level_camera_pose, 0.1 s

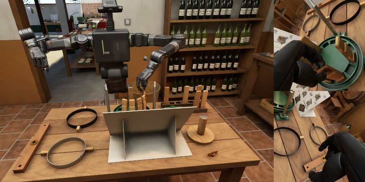R -562 319 940, 0 100 0, 71 0 -70, 35, tips 14 12 124, 15 81 125, 7 44 74, -10 40 66, -22 39 60. L 25 463 950, -3 100 -1, 81 3 58, 11, tips 14 -32 125, 23 -59 125, 5 -58 126, -10 -43 56, -22 -42 51. Base. Camera 664, -1 45 89, 100 2 0
R359580485500600500571500430035t500500500i500500500m500500500r500500500l500500500 L506616487497600499581503558011t500500500i500500500m500500500r500500500l500500500 B500500500

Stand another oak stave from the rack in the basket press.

R359580485500600499571500430035r500499500l500500499 L513608494499600498573502569023t501506500i500493500m500492500r500500503l500501501
